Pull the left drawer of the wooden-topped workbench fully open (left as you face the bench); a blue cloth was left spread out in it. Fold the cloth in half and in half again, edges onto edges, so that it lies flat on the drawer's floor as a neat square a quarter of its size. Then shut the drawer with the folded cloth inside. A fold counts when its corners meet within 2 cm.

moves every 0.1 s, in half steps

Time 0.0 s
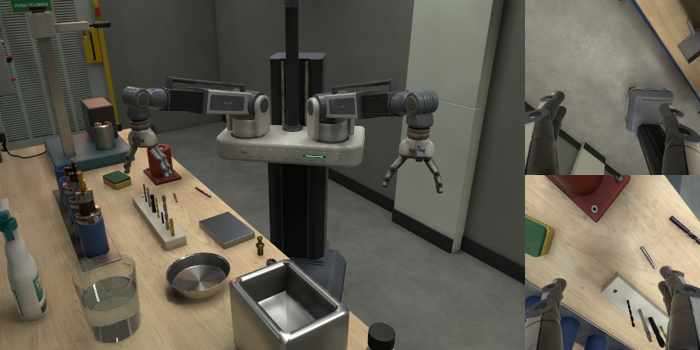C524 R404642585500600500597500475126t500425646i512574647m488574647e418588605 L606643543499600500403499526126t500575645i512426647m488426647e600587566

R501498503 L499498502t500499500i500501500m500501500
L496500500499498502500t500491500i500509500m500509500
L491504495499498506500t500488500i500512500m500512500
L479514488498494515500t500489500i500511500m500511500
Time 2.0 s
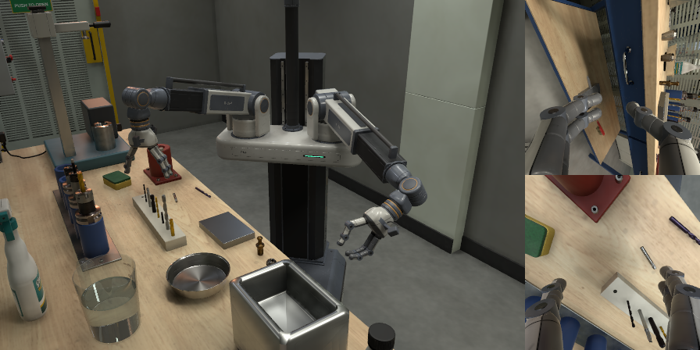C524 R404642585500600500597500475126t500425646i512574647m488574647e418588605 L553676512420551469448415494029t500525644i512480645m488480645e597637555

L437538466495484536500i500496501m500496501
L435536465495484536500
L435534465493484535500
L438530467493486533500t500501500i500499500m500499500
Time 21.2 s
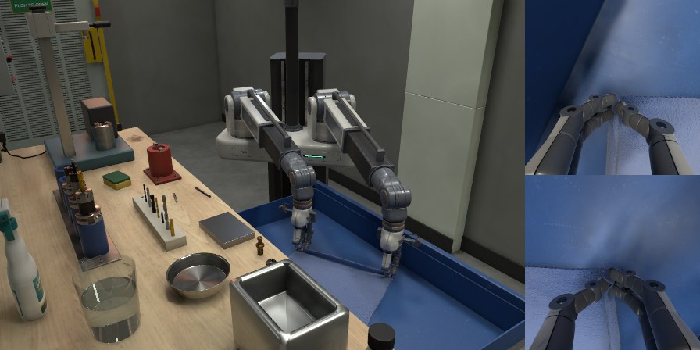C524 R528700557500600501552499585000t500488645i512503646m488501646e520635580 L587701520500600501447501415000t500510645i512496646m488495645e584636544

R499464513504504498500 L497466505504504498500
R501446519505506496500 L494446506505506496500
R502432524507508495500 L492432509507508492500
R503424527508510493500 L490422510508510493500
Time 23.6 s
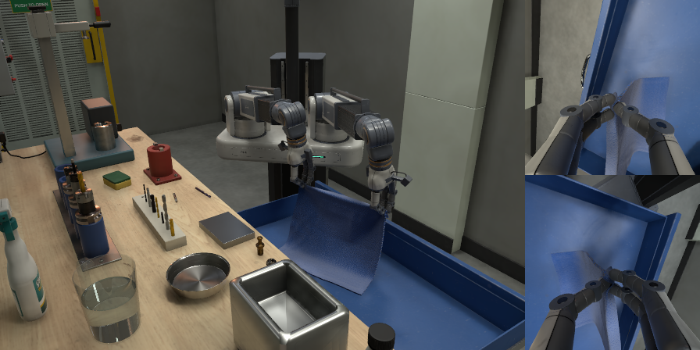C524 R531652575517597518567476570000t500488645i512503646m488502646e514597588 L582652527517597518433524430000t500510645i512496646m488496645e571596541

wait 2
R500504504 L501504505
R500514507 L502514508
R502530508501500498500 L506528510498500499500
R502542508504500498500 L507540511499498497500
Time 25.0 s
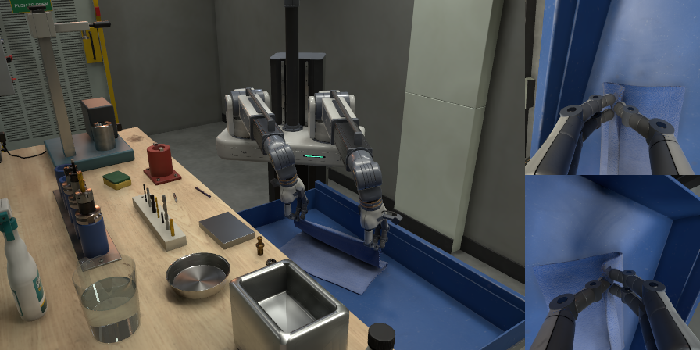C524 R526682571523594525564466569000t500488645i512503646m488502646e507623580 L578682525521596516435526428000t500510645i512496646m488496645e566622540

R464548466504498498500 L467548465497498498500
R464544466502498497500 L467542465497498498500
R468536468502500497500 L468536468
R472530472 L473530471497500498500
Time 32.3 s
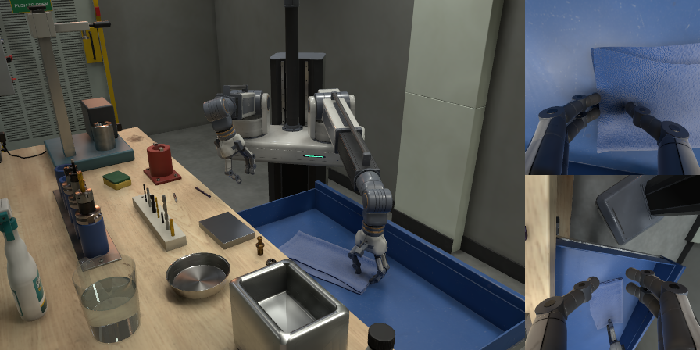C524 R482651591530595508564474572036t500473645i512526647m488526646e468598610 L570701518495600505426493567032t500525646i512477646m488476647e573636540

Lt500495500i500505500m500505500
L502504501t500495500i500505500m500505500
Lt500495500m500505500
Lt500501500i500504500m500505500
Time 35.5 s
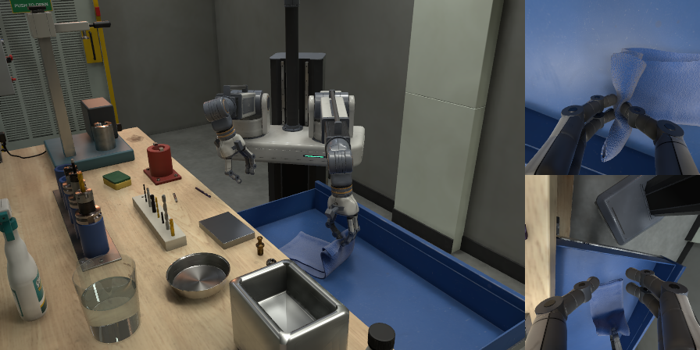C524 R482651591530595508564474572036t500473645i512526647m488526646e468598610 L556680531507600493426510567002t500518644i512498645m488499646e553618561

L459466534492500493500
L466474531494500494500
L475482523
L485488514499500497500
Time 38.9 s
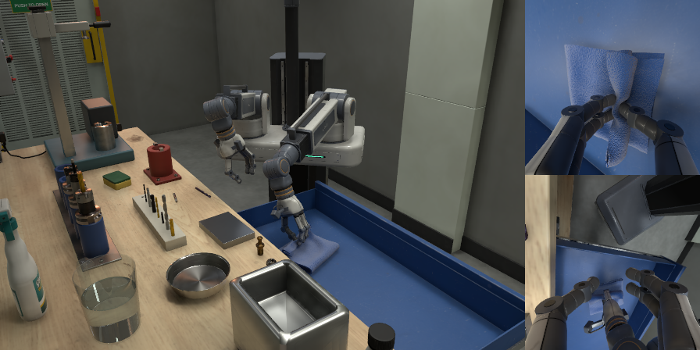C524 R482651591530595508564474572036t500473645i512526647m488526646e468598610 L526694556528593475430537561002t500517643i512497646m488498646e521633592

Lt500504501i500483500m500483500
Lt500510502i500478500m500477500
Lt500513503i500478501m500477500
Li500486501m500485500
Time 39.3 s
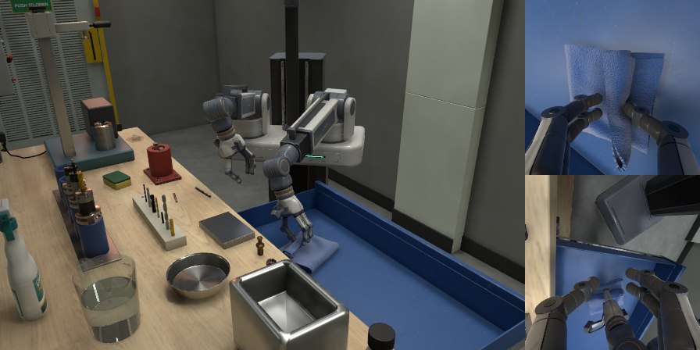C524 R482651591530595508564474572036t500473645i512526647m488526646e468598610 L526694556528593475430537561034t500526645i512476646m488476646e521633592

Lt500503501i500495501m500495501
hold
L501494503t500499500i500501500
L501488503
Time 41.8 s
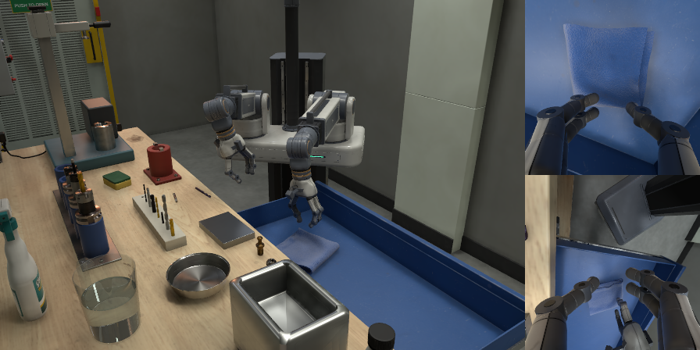C524 R482651591530595508564474572036t500473645i512526647m488526646e468598610 L531682565507600494426509566037t500527646i512473647m488474647e535619591

L502550536511500513500
L504548525508500509500
L503544515506502506500
L500538507504502505500
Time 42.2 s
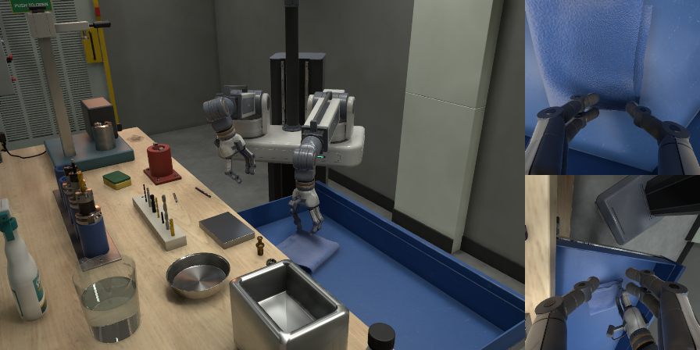C524 R482651591530595508564474572036t500473645i512526647m488526646e468598610 L532692570501600499426501567037t500527646i512473647m488474647e539627593

L501530503
L502526501
L502522501
hold
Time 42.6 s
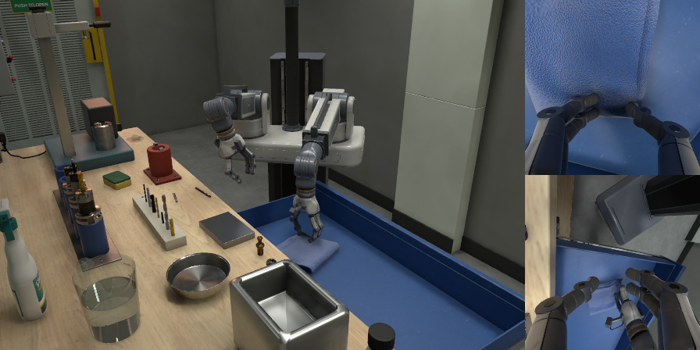C524 R482651591530595508564474572036t500473645i512526647m488526646e468598610 L532698570500600500426500567036t500527646i512474646m488474647e540632593

L499494502
L499474502501500498500
L500456500
L500444500
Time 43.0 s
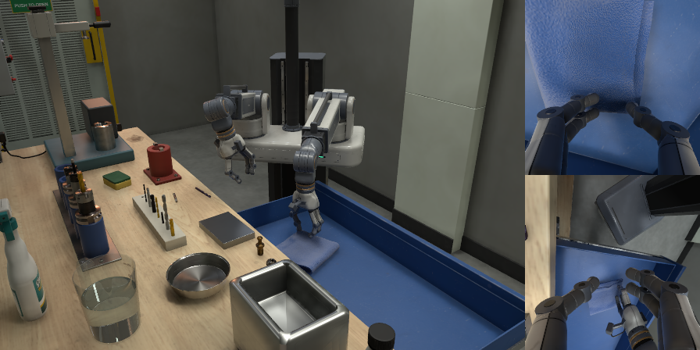C524 R482651591530595508564474572036t500473645i512526647m488526646e468598610 L532692570501600501426500567036t500527646i512474647m488474647e539629593

L502438501503500499500
L501438503
L500440500503500499500
L499450502
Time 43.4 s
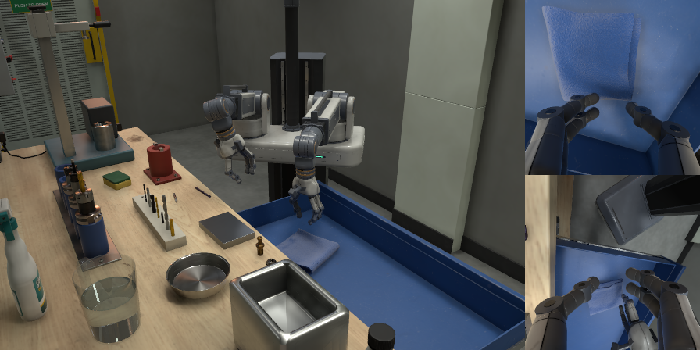C524 R482651591530595508564474572036t500473645i512526647m488526646e468598610 L532680570501600502426499567036t500527646i512474647m488474647e539619592

L500464500
L499480502
hold
hold
L502498501
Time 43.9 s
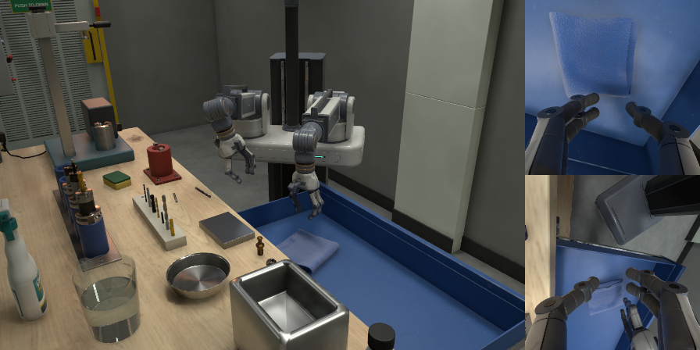C524 R482651591530595508564474572036t500473645i512526647m488526646e468598610 L531676570501600503426499567036t500527646i512474647m488474647e539615592

L503496502503500499500t500495500i500504500m500505500
L511490502508502502500i500505500m500506500
L521482503514506508500t500495500i500505500m500506500
L540470507514510515500t500495500i500505500m500506500
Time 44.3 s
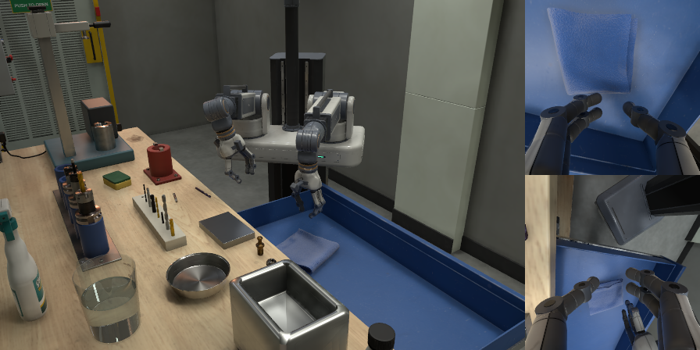C524 R482651591530595508564474572036t500473645i512526647m488526646e468598610 L534675570499600508427494569027t500522646i512478647m488479647e542614589

L558462512513512521500t500495500i500505500m500506500
L560464516508512523500t500495500i500505500m500506500
L552472514501510522500t500495500i500505500m500506500
L549476512501508519500t500495500i500505500m500506500
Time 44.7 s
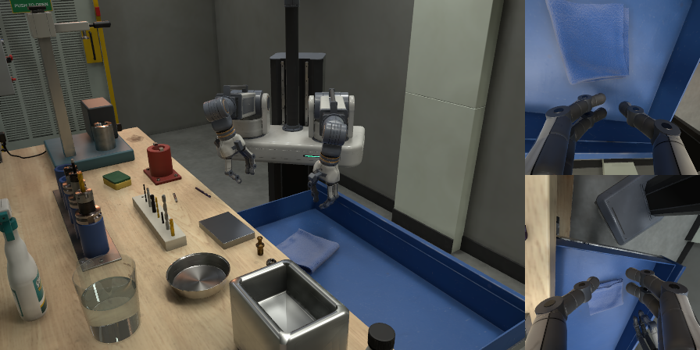C524 R482651591530595508564474572036t500473645i512526647m488526646e468598610 L545668573484598514436479574015t500517646i512483647m488486647e557610589

L549478512501506519500t500495500i500505500m500506500
L551480511500506521500t500495500i500505500m500506500
L551482511500506521500t500495500i500505500m500506500
L553484512500506521500t500495500i500505500m500505499
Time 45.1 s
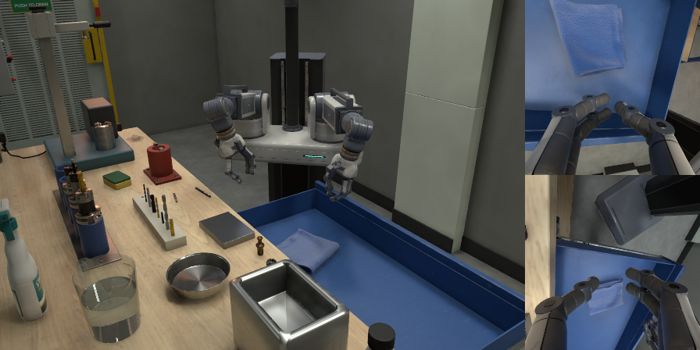C524 R482651591530595508564474572036t500473645i512526647m488526646e468598610 L555664575471594515443470576003t500511646i512489647m488492647e572608590

L552486514499508522500t500495500i500505500
L552488514497506521500t500496500i500505500
L552490514493504521500t500496498i500503499m500503499
L552492514491504520500t500487493i500510495m500511495
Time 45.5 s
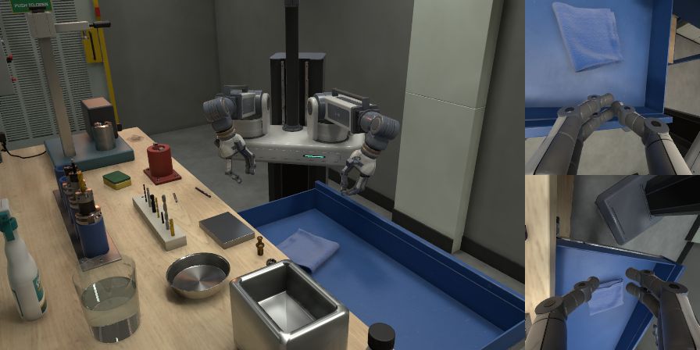C524 R482651591530595508564474572036t500473645i512526647m488526646e468598610 L564661577458590515450464579000t500506646i512494647m488495646e587609593

L552492514491502520500t500477485i500518490m500519490
L552494514489502519500t500475483i500519489m500521488
L552498514487500518500t500482489i500513493m500515492
L552500514485498519500t500490495i500507497m500509496
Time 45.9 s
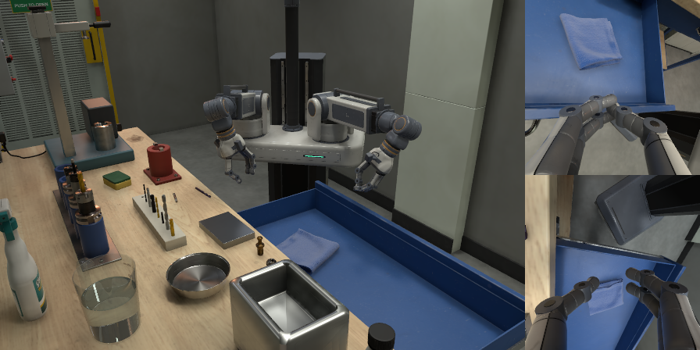C524 R482651591530595508564474572036t500473645i512526647m488526646e468598610 L575660579445583508457464583000t500500642i512498644m488499645e601611598

L552500514483498518500t500497498i500502499m500504498
L549506512483500513500t500503501i500497501m500499501
L546514508484500512500i500497501m500499501
L544520507486498513500t500502500m500499500
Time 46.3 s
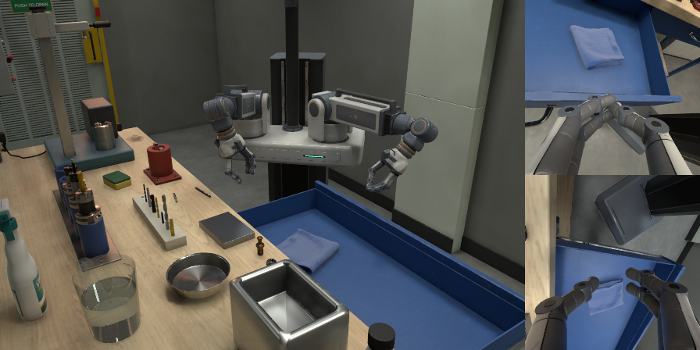C524 R482651591530595508564474572036t500473645i512526647m488526646e468598610 L586661581435576498461469586000t500504644i512496645m488497646e613616604

L543524506483496513500
L544548504479496516500
L542576499475496516500
L529594494475496516500
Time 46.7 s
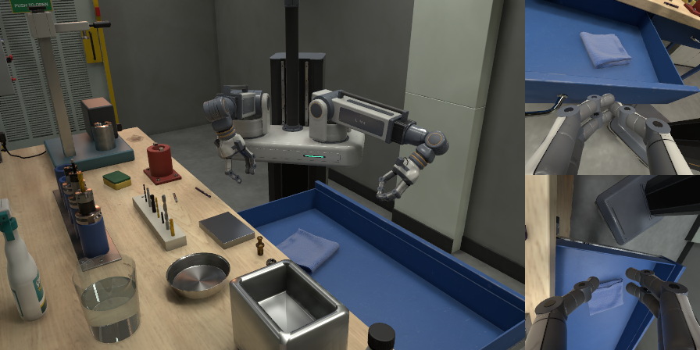C524 R482651591530595508564474572036t500473645i512526647m488526646e468598610 L596672581426566485462478590000t500505643i512494646m488497646e625628609

L511598493475498516500i500501500
L494590490479498513500
L482576487482496511500
L472552484485496505500
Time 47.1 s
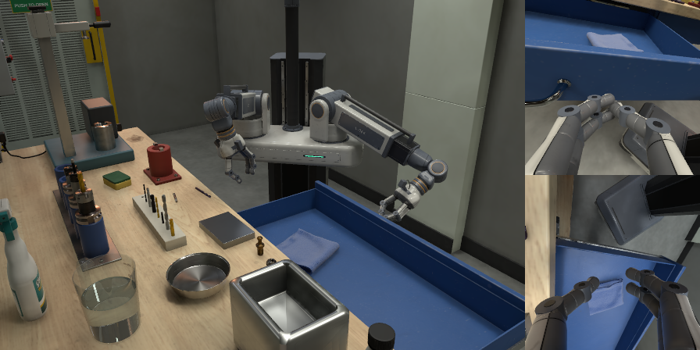C524 R482651591530595508564474572036t500473645i512526647m488526646e468598610 L596689579420555474462487592000t500505643i512495646m488497646e628649611

L467530481489496503500
L459512479493496500500
L454502476496496500500i500501500
L445498468497498501500
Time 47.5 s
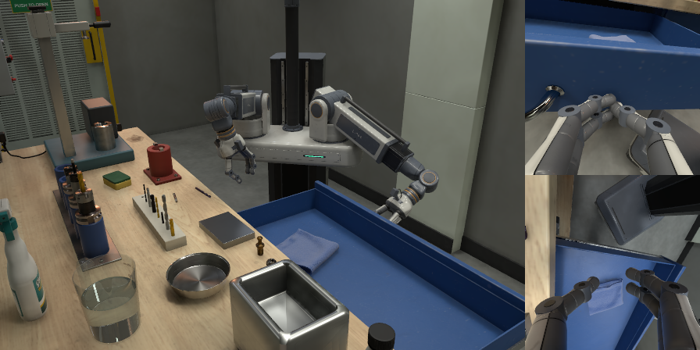C524 R483651591530595508564474572036t500473645i512526647m488526646e468598610 L588696574420551468459493591000t500505643i512497644m488497646e622654610

L431498460495498504500
L418498453495498504500
L413498450497498505500
L412498449496498507500
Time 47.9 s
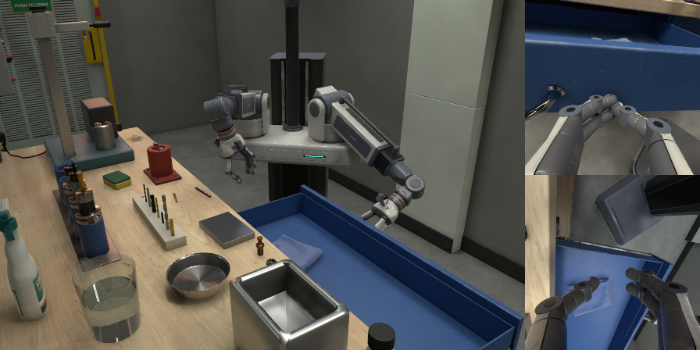C524 R482651591530595508564474572036t500473645i512526647m488526646e468598610 L575696566419548466458494591000t500506644i512498644m488497646e610656604

L412498449494498506500
L411498446494498506500
L411496446494498506500i500498501
L413498447494498506500
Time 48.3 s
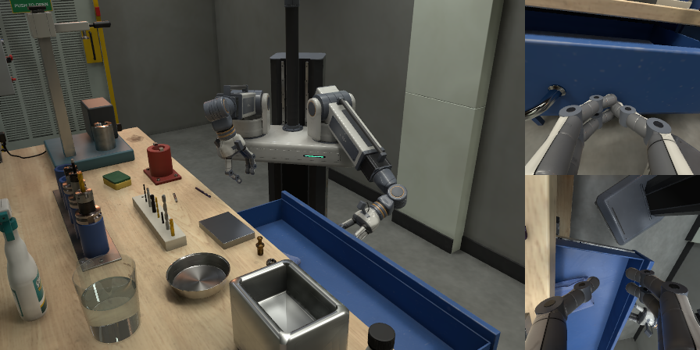C524 R482651591530595508564474572036t500473645i512526647m488526646e468598610 L557696555417543464458495591000t500506644i512498644m488497646e597658597

L412498449494498506500
L412498449496498507500
L412498449496498507500
L413498447494498506500
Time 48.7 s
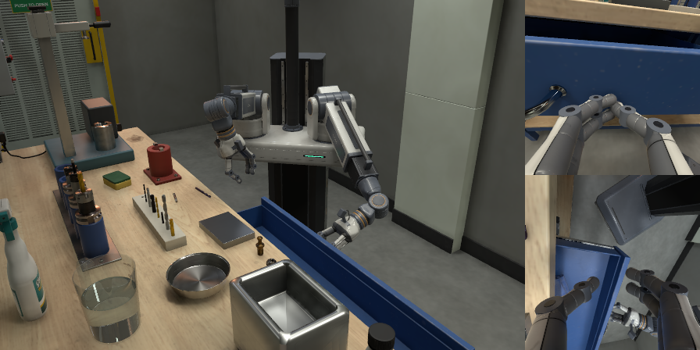C524 R482651591530595508564474572036t500473645i512526647m488526646e468598610 L536696543416538462457496590000t500506644i512498644m488497646e584661588

L413498447494496506500
L410500448493496508500
L412500449495498509500t500501500
L416498449496498507500t500501500
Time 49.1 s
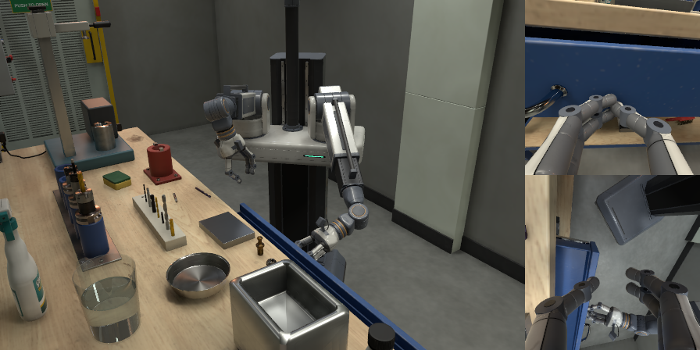C524 R482651591530595508564474572036t500473645i512526647m488526646e468598610 L518696532414532459456497590000t500506644i512497644m488497646e570665579

L419498451495498504500t500501500
L427498458495498504500t500499500
L436498463497498505500t500499500
L448498470498498503500
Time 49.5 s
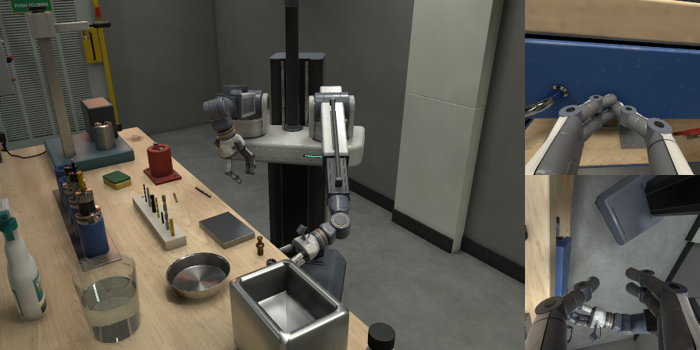C524 R482651591530595508564474572036t500473645i512526647m488526646e468598610 L504696524414528458455498589000t500506644i512498644m488497646e557668571

L455498474496498502500
L462498478m500501500
L465498480
L471498483499498502500
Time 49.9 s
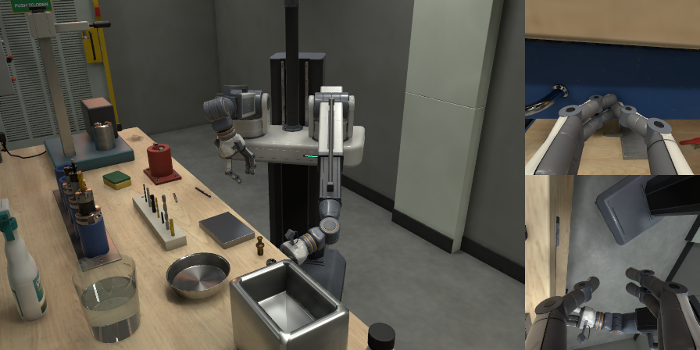C524 R482651591530595508564474572036t500473645i512526647m488526646e468598610 L494696518414526457455498589000t500506644i512498644m488497646e550669567

L476498486
L481498489
L484496491m500501500
L491496495t500499500
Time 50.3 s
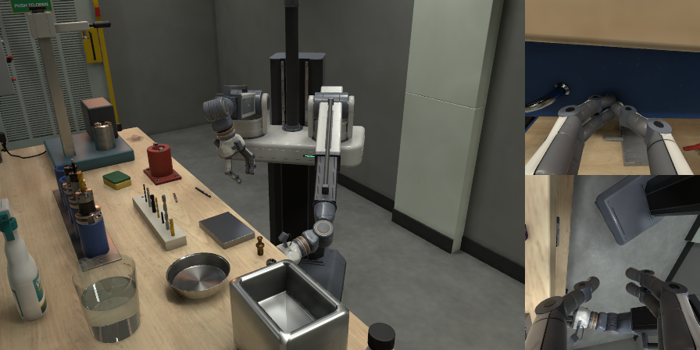C524 R482651591530595508564474572036t500473645i512526647m488526646e468598610 L489696516414525456454498589000t500506644i512496645m488497646e546670564

L495498497
hold
hold
hold
L503496506t500502500i500495502m500498500
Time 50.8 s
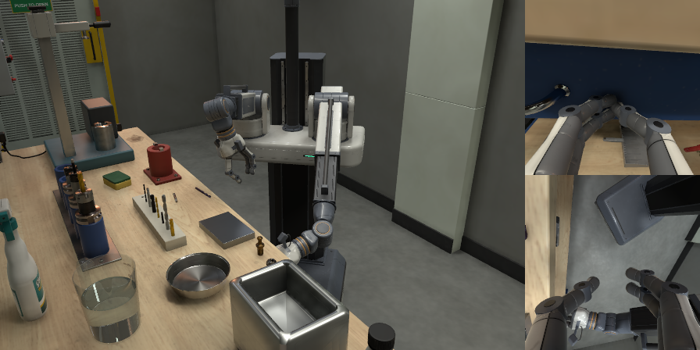C524 R482651591530595508564474572036t500473645i512526647m488526646e468598610 L489696515414525456454498589000t500506644i512497645m488497646e546670564

L514496512t500515502i500483503m500485502
L534496522t500527501i500476502m500473501
L549492531t500531500i500470500m500470500
L561488538m500476499
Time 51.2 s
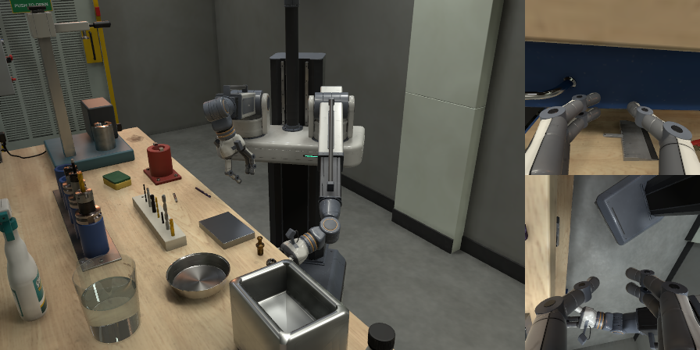C524 R482651591530595508564474572036t500473645i512526647m488526646e468598610 L497695520414525456454498589045t500534645i512471647m488472647e551669568

L568484542
L571482545t500503500
L569478544i500498500m500498500
L563476539t500499501
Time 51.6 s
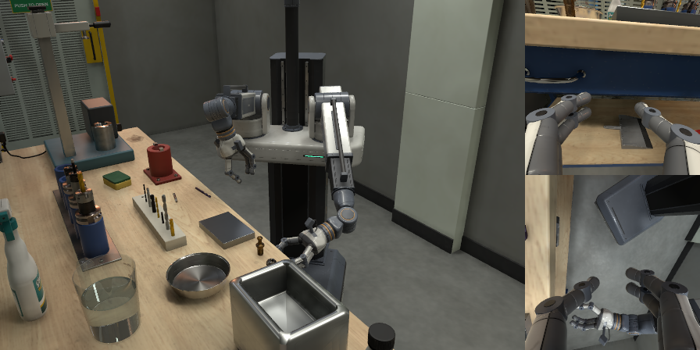C524 R482651591530595508564474572036t500473645i512526647m488526646e468598610 L512692529414525455454498589061t500540645i512462646m488462647e563665577

L553478533
L537482524
L522488515
L510494506
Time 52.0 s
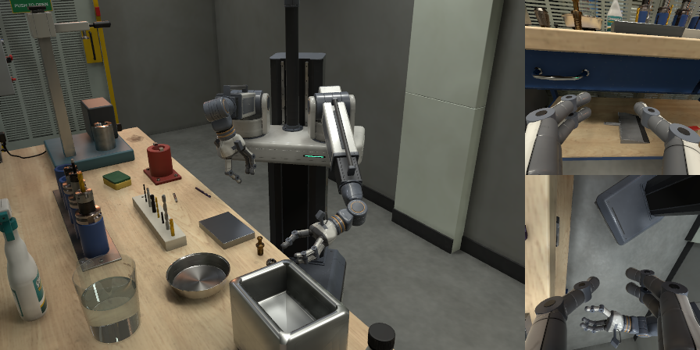C524 R482651591530595508564474572036t500473645i512526647m488526646e468598610 L518689533414525456454498589060t500539646i512462646m488462647e570662582

L503496502
hold
hold
hold
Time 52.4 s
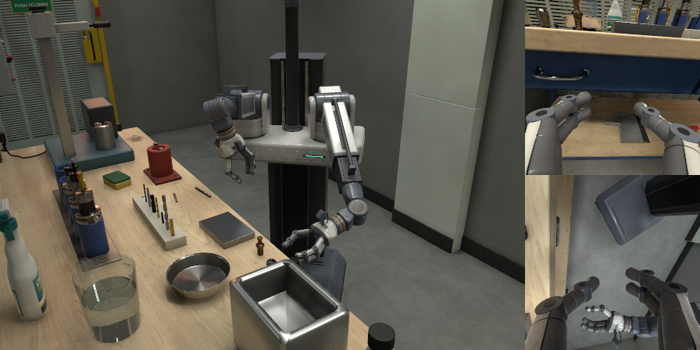C524 R482651591530595508564474572036t500473645i512526647m488526646e468598610 L519689533414525456454498589060t500539646i512462646m488462647e571662582

hold
hold
hold
hold
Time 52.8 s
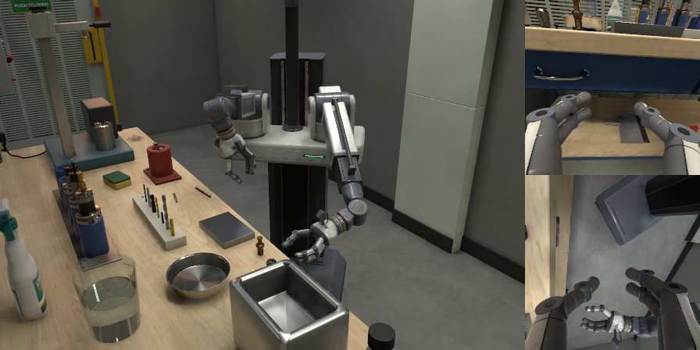C524 R482651591530595508564474572036t500473645i512526647m488526646e468598610 L519689533414525456454498589060t500539646i512462646m488462647e571662582

done
